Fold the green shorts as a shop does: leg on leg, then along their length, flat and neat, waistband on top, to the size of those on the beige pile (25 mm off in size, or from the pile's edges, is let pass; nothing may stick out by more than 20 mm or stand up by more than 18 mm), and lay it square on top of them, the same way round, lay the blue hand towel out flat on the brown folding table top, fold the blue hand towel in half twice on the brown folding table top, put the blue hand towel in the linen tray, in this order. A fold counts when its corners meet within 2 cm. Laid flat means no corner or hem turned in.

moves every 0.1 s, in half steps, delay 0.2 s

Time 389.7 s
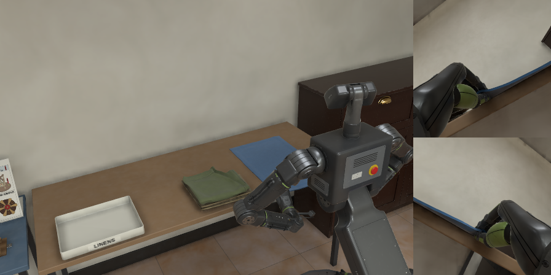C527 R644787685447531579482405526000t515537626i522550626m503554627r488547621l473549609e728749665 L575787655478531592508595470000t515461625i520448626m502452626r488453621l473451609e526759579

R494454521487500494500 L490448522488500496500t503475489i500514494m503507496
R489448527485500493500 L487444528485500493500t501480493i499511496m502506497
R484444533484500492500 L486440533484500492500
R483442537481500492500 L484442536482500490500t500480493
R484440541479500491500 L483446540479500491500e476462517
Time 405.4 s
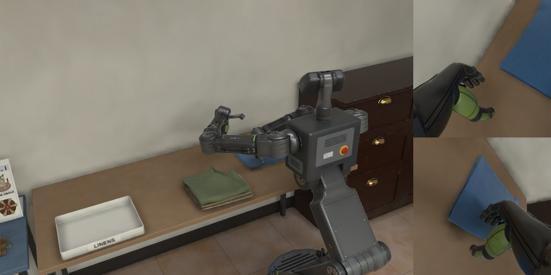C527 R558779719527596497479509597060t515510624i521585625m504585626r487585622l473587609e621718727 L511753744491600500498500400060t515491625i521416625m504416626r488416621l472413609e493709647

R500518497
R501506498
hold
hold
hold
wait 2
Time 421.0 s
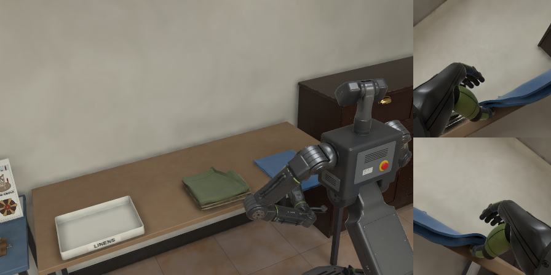C527 R640782680447531579483405526060t515510624i521584625m504585625r487585622l472587609e729758672 L589782657477531592508595470060t515491625i521416625m504416626r488416621l472413609e537757584

L500498500
Rt500505500i500494500m500495500r500495500l500495500 L499500502t500496500i500505500m500505500r500505500l500506500
R500500503 L499502504
R499504504t500505500i500495500m500495500r500495500l500496500 L498504506t500496500i500505500m500505500r500505500l500505500
R496508505t500504500i500495500m500495500r500495500l500496500 L498506506t500496500i500505500m500506500r500505500l500505500
R496508505t500504500i500495500m500495500r500495500l500496500 L497508507t500496500i500505500m500506500r500505500l500505500
R497510503t500504500m499495500r500494500l500496500 L497508507t500496500i500505500m500506500r500505500l500505500
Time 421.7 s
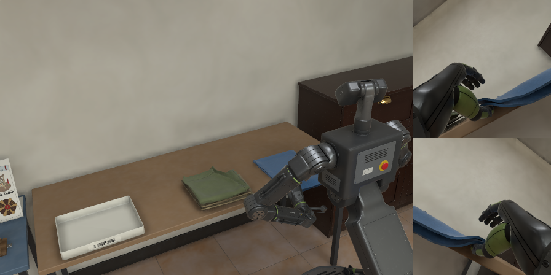C527 R640783681447531579483405526050t515514624i521578625m504580625r487580622l473582609e728757672 L589783658477531592508595470051t515487625i521421625m504421626r488421621l472419609e538757585

R497510503t500504500i500496500m499495500r500494500l500496500 L498508506t500496500i500505500m500506500r500505500l500505500
R497508503t500504500i500496500m500495500r500494500l500496500 L499508504t500495500i500505500m500506500r500505500l500505500e501502511
R499508504t500504500i500496500m500495500r500494500l500496500 L499508504t500495500i500505500m500506500r500505500l500505500
R500506503t500504500i500496500m500495500r500494500l500496500 L500506503t500495500i500505500m500506500r500504500l500505500
R500502500t500504500i500496500m500495500r500494500l500495500 L500504500t500495500i500505500m500506500r500504500l500505500
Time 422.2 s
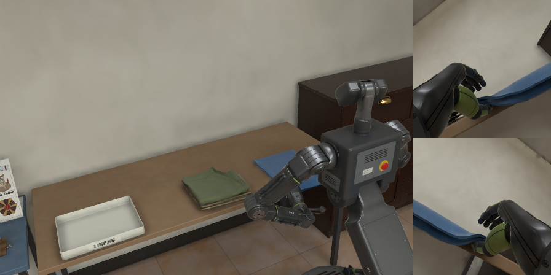C527 R639786682447531579483405526036t515520624i521571625m504571625r487570622l473575609e727759672 L588786659477531592508595470036t515481625i521429625m504431626r488429621l472428609e538758586

Rt500504500i500496500m500495500r500494500l500495500 Lt500495500i500505500m500506500r500504500l501505500
Rt500504500i500496500m500495500r500494500l500495500 Lt500494500i500505500m500506500r500504500l501505500
Rt500505500i500496500m500495500r500494500l500495500 Lt500494500i500505500m500506500r500504500l500505500
Rt500505500i500496500m500495500r500494500l500495500 Lt500494500i500505500m500506500r500504500l500505500
Rt500505500i500496500m500495500r500494500l500495500 Lt500494500i500506500m500506500r500504500l500505500
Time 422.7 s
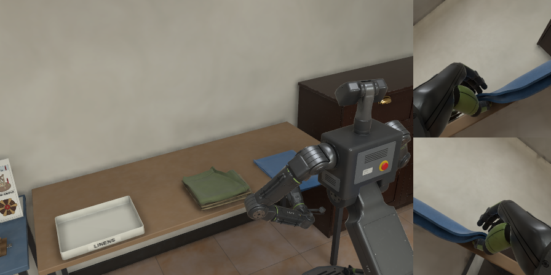C527 R639787682447531579483405526024t515526624i521565625m504564625r487561622l473568609e727759672 L588787659477531592508595470020t515473625i521437626m504440626r488435621l473436609e539758587

Rt500505500i500496500m500495500r500494499l500495500 Lt500494500i500506500m500506500r500504500l500505500
Rt500505500i500496500m500495500r500494499l500495500 Lt500494500i500506500m500506500r500504500l500505500
Rt500505500i500496500m500495500r500494500l500495500 Lt500494500i500506500m500507499r500505500l500505500
Rt499505500i500496500m500495500r500495500l500495500 Lt500493499i500507499r500505500l500505500
Rt499505500i500496500m500495500r500496500l500495500 Li500507498r500505500l500505500
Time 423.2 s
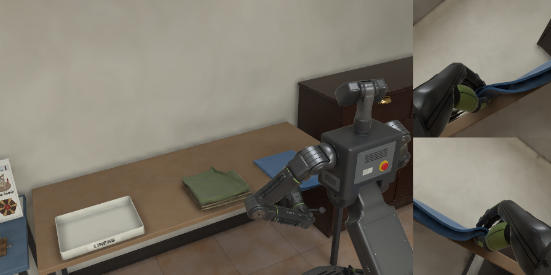C527 R639787682447531579483405526009t516533624i521559625m504556625r487552621l473560609e727759672 L588787659477531592508595470005t515466625i521445626m504448627r488441621l472444609e539758587

Rt500506500i500495500m500494500l500495500 Lt500489497m501505497r500509500l500505500
Rt500507499i500494500m500493499l500495500 Lt502476492i499512496m501509496
Rt500504499i500493500l500495500 Lt504466485i498517493m501512494
Ri499492498 Lt504463482i498520491m501513493
Rt501513496m501494497 Lt504462482m502513493
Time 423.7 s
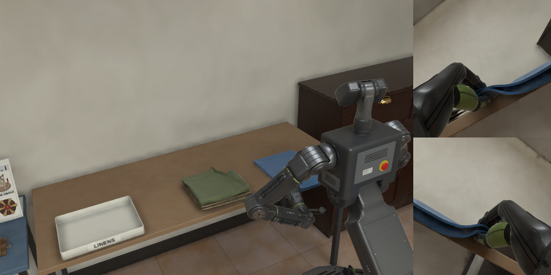C527 R639787682447531579483405526004t515534626i522555627m503552627r487547622l472552610e727759672 L588787659477531592508595470002t515465626i521448626m503449627r488452622l472451609e539758587

Rt502527491i499489496m501491496
Rt504538484i498485493m502488494
Rt505541481i498483491m502487493
Ri496483492
Ri495485492m499485492
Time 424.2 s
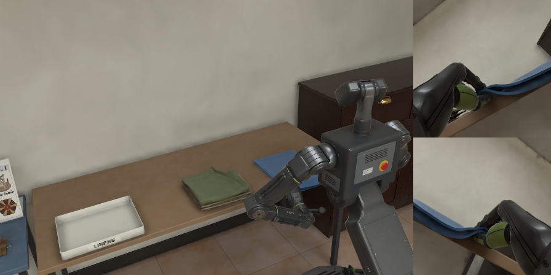C527 R639787682447531579483405526001t516534626i525549625m505552628r487547622l472549609e727759672 L588787659477531592508595470000t517464625i521448626m508450627r488453621l472451609e539758587

Ri497482492
Ri498481491
hold
hold
hold
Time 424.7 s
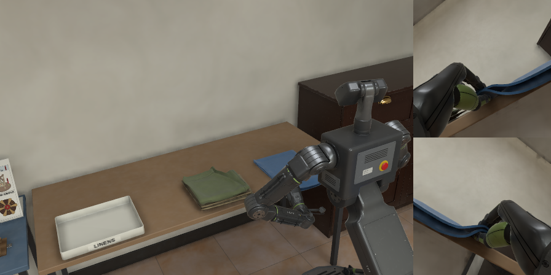C527 R639787682447531579483405526001t515536626i521551626m504552628r487547622l472549609e727759672 L588787659477531592508595470000t517464625i521448626m508450627r488453621l472451609e539758587

R497490503497500497500i497482491 L502488501497500500500
R497476507493500497500 L500476503493500497500
R494464513487500494500 L497464510488500493500
R492456516482500493500 L493454518484500492500
R490450522481500492500 L488450524481500492500
R487452528479500491500e513464526 L483452530479500491500
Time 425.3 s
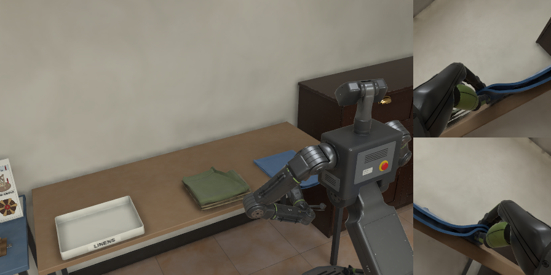C527 R639782683447537577480407531001t515536626i522551626m504552628r487547622l472549609e729756674 L588783660478537590510593465000t517464625i521448626m508450627r488453621l472451609e536756586

R486454533478500490500 L481454533478500490500
R485458534476500488500 L482456535475500490500
R485462534474500487500 L484460536475500490500e476464520
R485464534475500490500 L485464537476500488500
R485466537475500490500 L484464539476500488500
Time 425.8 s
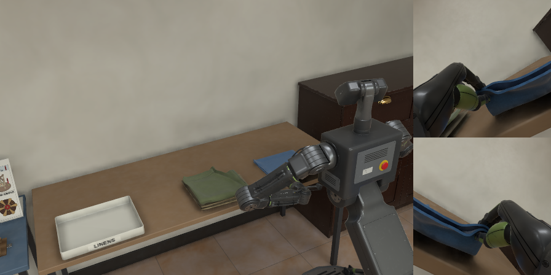C527 R635771691452557567472418550001t515536626i522551626m504552628r487547622l472549609e733747680 L584771668482557580519582446000t517464625i521448626m508450627r488453621l472451609e529746587

R484466539476500488500 L483464537475500490500
R483468540476500488500e489456535 L480470540475500490500
R482470542473500489500 L480474543474500487500
R483476543473500489500 L481482546474500487500
R483482543475500490500 L481486546473500489500e488458534
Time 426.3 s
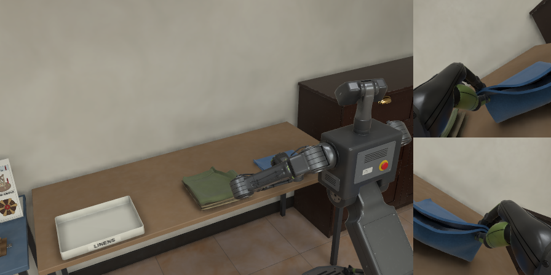C527 R631763701459576551464435567001t515536626i522551626m504552628r487547622l472549609e731737688 L579762679489576564526565429000t517464625i521448626m508450627r488453621l472451609e524736594

R481486546476500488500 L479488545475500490500
R479490548474500487500 L479488545475500490500
R479492548473500489500 L478492546474500487500
R481494546475500490500e477466522 L479494548476500488500
R479502548478500490500 L480502550476500488500e504470537
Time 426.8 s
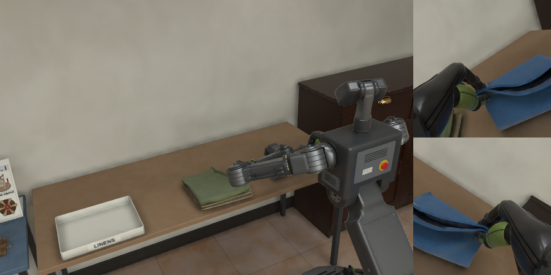C527 R626759713468590531458458580000t515536626i522551625m504551628r487547622l472549609e727727695 L574760691497590544532543415000t517464625i521448626m508450627r488453621l472451609e522726602

R479510548478500490500 L481508552476500488500
R479516548476500491500 L481514549478500490500
R482522547475500490500 L482520545478500490500
R483522543478500490500 L482522542479500491500
R483524540479500491500 L482526542479500491500
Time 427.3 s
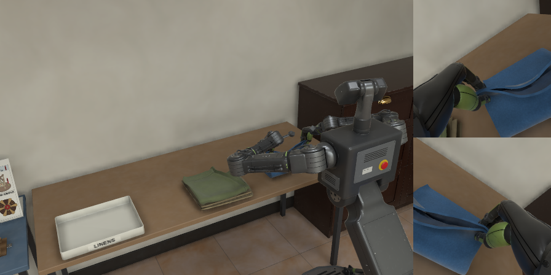C527 R620762726478597509455482587000t515536626i521551625m504551627r487547622l472549609e720720700 L569762705508597522535518408000t517464625i521448626m508450627r488453621l472451609e523719613

R481528539481500492500 L481530539479500491500
R483532537482500490500 L483530537481500492500
R485532534485500493500 L485530534485500493500
R489526530488502496500 L489528530487500494500
R491520521491502495500 L490524522491500495500
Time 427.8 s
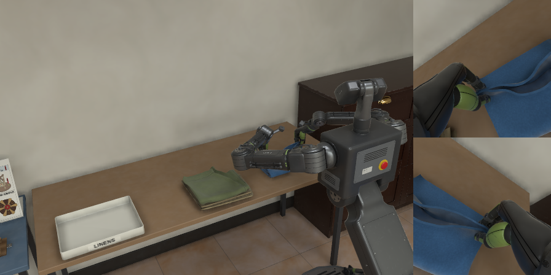C527 R615770737487598488454504589000t515536626i521550625m504551627r487547622l472549609e709720703 L564770716517599502536496407000t517464625i521449626m508450627r488453621l472451609e529719623

R491514514493500497500 L492516516494500498500e514498521
R497506507e485498503 L495508506
R500500503
hold
hold
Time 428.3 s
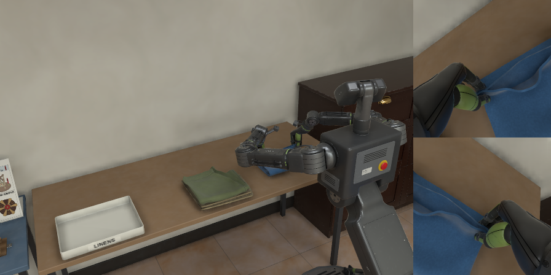C527 R613776743490597480455514588000t515536626i521550625m504551627r487547622l472549609e702721704 L561776722521598494535487407000t517464625i521449626m508450627r488453621l472451609e533719630

hold
R500498497
hold
R501498496
hold
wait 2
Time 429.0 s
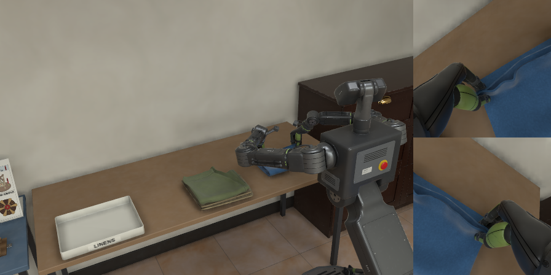C527 R612775743490598480455513588000t515536626i521550625m504551627r487547622l472549609e702721704 L561776722520598494535487407000t517464625i521449626m508450627r488453621l472451609e533719629

hold
hold
L501498498498500499500
hold
hold
L500496497
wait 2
L501498498
hold
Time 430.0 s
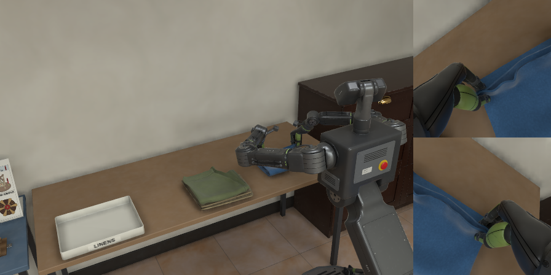C527 R613776743490598480455513588000t515536626i521550625m504551627r487547622l472549609e702721704 L561776722521598493535486407000t517464625i521449626m508450627r488453621l472451609e533719630

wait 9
R499500502498500499500 L499500502
R498504506 L496502505
R494506508498500499500 L494504508498500499500
R492508509497500497500 L492506509496500499500
R493508512496500499500 L495508509496500499500
R493510515496500499500 L497510510497500497500
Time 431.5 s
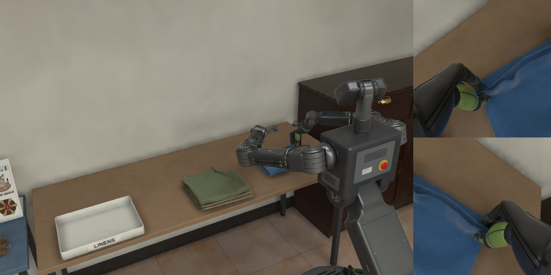C527 R612777744491597479455515588000t515536626i521550625m504551627r487547622l472549609e700721705 L560777723521597493535485408000t517464625i521448626m508450627r488453621l472451609e534720631

R494512513497500497500 L497512510497500497500
R496510512497500497500 L497510510496500499500
R497506507 L497506507496500499500
R498504506498500499500 L499504504
hold
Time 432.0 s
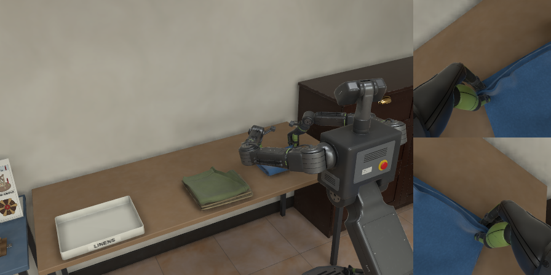C527 R610780748493597475455519587000t515536626i521550625m504551627r487547622l472549609e694722704 L559780726523597489535481408000t517464625i521448626m508450627r488453621l472451609e538721634

hold
hold
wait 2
R503498500 L500496497
hold
R501496498
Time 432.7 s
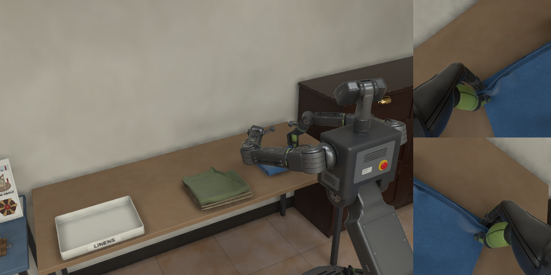C527 R609781749494596474455520587000t515536626i521550625m504551627r487547622l472549609e693722704 L559781727523597488535480408000t517464625i521448626m508450627r488453621l472451609e539721635

L500498497498500499500
hold
hold
hold
L501496498
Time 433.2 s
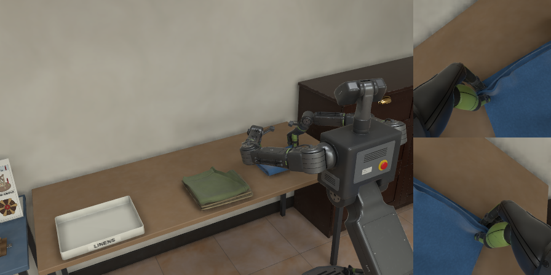C527 R610781749494596474455520587000t515536626i521550625m504551627r487547622l472549609e693722704 L559781727524596487535479409000t517464625i521448626m508450627r488453621l472451609e539721635

R499492502502500501500t504532486i498488495m501491495r500504501l499504501 L500492500502500501500t502470486i499513494m497508495r499496501l499496501
R498488506503500503500t501508496i500508500m500511500r499518502l497515502 L499488504506500502500t499494496i500494500m496492499r498482502l497484503
R497488507505500504500t500482499i500526501m500525499r498532501l498529501 L495488509507500503500t499519499i501474500m497473500r499465502l499468501
R495490509507500503500t500472500i501530500m500532500r499531499l500530499 L494488511507500503500t499528500i501472500m498472500r500468499l501470499
R496492512509500505500t500470500i500525499m500523498r502519498 L496492512507500503500t499530500i500478499m499478499r502481498l502482498
R497494510507500503500t500485499r502509499l502511498 L497494510507500503500t499515500i500488499m499487499r501493498l502491498
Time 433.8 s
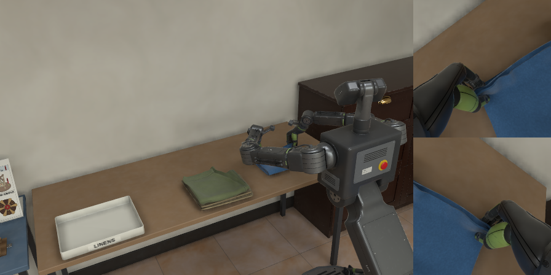C527 R609779751492597476455518588010t515536624i521560626m504562627r486564624l470564612e693722704 L558780728522597490535483408010t516465624i521440626m505440626r486435624l469435612e539721635

R498494506506500502500t500496499i500504499l502505499 L499494507507500503500t500504499m500494499
R497490503506500502500r500502500 L499490504506500502500t500499500l501497499
R500478500506500502500 L499480502504500501500
R501464496 L501464498504500501500
R502450491504500501500 L503450493505500504500
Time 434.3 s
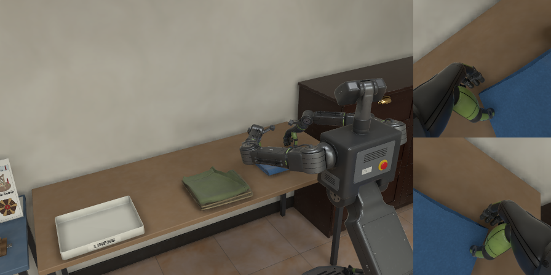C527 R608778754489598483454511588061t515509624i521585625m504585625r487584622l472587609e693722704 L557778731519598496535490407061t515491624i521416625m504416625r487416622l472414609e539720635

R506440487506500502500 L507440485505500504500
R510438482e521470506 L508438481504500501500
R511444480503500503500 L509442479e483472489
R507466488 L506464487502500501500
R501486496
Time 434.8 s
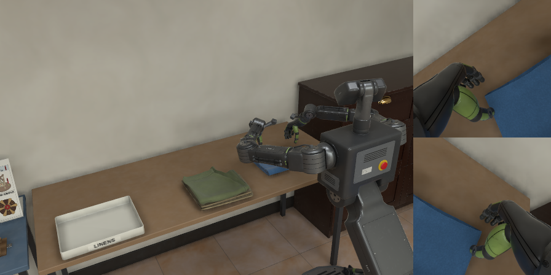C527 R609765751487598487454506589061t515509624i521585625m504585625r487585622l473587609e698716706 L558765730517598501536495407060t515491624i521416625m504416625r487415622l472413609e535716632

hold
L501498498
hold
hold
hold
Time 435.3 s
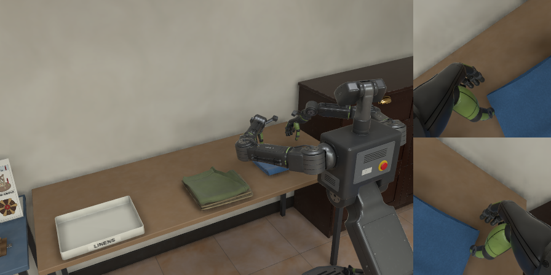C527 R609761750487598488454505589061t515509624i521585625m504585625r487585622l473587609e699714706 L559761728517599501536495407060t515491624i521416625m504416625r487415622l472413609e533713631

R502506494501500496500 L505506494499500502500
R502518491501500493500 L509516492496500505500
R499528489502498488500 L515528491492502509500
R497534487503498487500 L518536491491502511500
R497542487504496485500 L516542493490502512500
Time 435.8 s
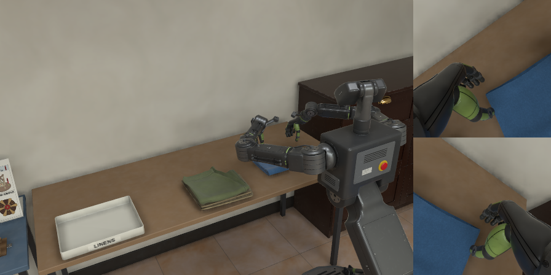C527 R610763749490599488455506589061t515509624i521585625m504585625r487585622l473587609e699715706 L559762727516599500536495407060t515491624i521416625m504416625r487415622l472413609e534713632

R498546490503496484500 L511546493490502512500
R498544493502498488500 L507546495492502509500
R497540497502500491500 L503542497495502506500
R498534499 L504534498497502503500
R500528497 L503528500
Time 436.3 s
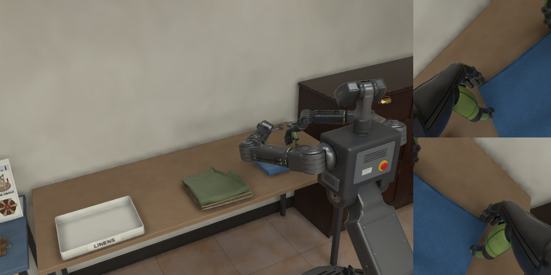C527 R609775747503599490453510588061t515509624i521585625m504585625r487585622l473587609e693718705 L562774726505599491535490407060t515491624i521416625m504416625r487415622l472413609e538717636

R503524497 L501522498
R501520496 L501520498
R501516496 L500516497e506504502
R501512496m500499500 L500512497
R501508498 L501508496
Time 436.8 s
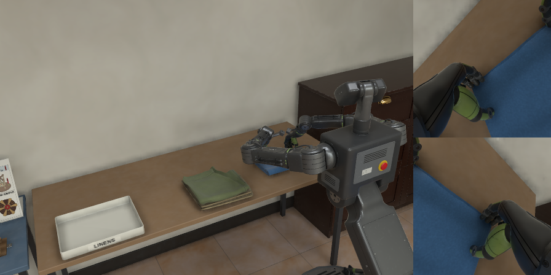C527 R609782747505599491454511588061t515509624i521585625m504585625r487585622l473587609e691722705 L563782726504599490534489407060t515491624i521416625m504416625r487415622l472413609e540721637

L501508496
R501506498
R501504498i500500501 L501506496
R501496498 L502498494
R501488498m500500501 L502490494
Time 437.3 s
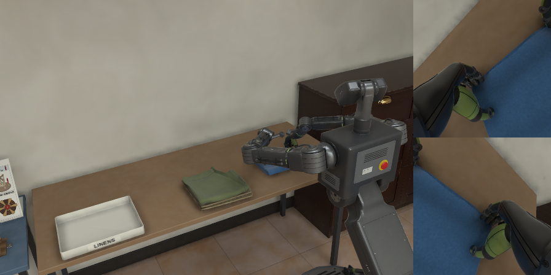C527 R609784747504600491453510588060t515509624i521584625m504584625r487585622l473587609e691722704 L562784726503600491534491406060t515491624i521416625m504416625r487415622l472413609e540721637

R504476498 L503478497
R504466498 L503466497i500501500
R503460497 L503458497
R503458497 L501456498
R503464500e501478506 L498464499
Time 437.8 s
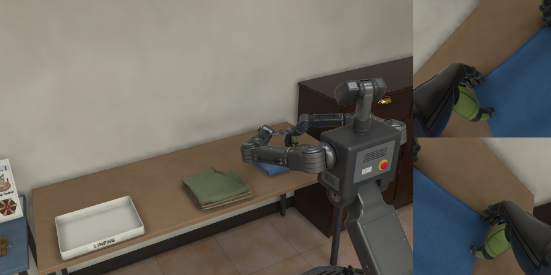C527 R609779747505599491454510588060t515509624i521584626m504584626r487585622l473587609e692721705 L563779725504599490534490407060t515491624i521416625m504416625r487415622l472413609e539719636

R501474498i500500499 L498474499
R501484498
L500494497
hold
hold
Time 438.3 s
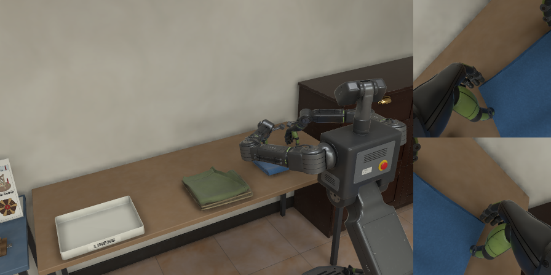C527 R610772747505599491454510588060t515509624i521584625m504584626r487585622l473587609e693716706 L563772725504599490534490407060t515491624i521416625m504416625r487415622l472413609e538716636

R504498488500496500500 L506496489500502500500e497492497
R512498476500494500500 L510496478500506500500
R517500463500490500500 L515496466500510500500
R522500454500488500500 L517500457500512500500
R526498449500486500500 L521498452500514500500
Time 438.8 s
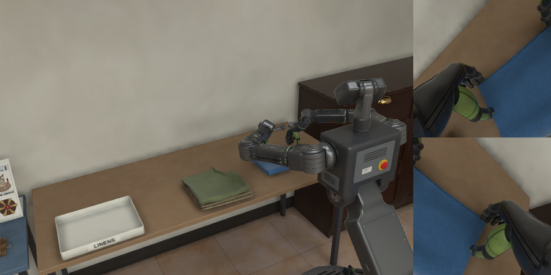C527 R611772744505599491451511586060t515509624i521584625m504584626r487585622l473587609e695716706 L564772722503599490531490406060t515491624i521416625m504416625r487415622l472413609e537715635

R527498447500486500500 L522498448500514500500
R531504446500484500500 L523504444500516500500
R531512446498484499500 L522512438500516500500
R525522456498486499500 L518520450498514499500
R517526470499488502500 L512524466498510499500e490506484
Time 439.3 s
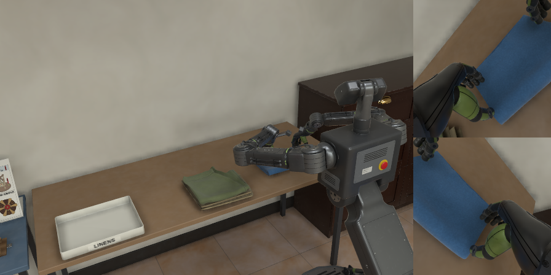C527 R619773730506599492439510579060t515509624i521584625m504584626r487585622l473587609e706717704 L569773708501600490518490402060t515491624i521416625m504416625r487415622l472413609e530716626

R511528483e511508496 L506530479498506499500
R508528491498496499500 L502530488500504500500
R503522497 L501526496
R500524497500500500500 L501526496
R500518500 L503520497
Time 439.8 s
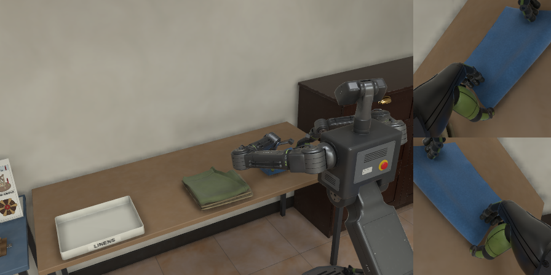C527 R622781724507599492433511574060t515509624i521584625m504584626r487585622l473587609e712720703 L572781702501599490511490401060t515491624i521416625m504416625r487415622l472413609e528719621

R501514498m500500499 L501514498
R503510497 L500510500
R503510497i500501501m500501500 Li500499500
L501508498
Rm500501501 Li500498500r500499500
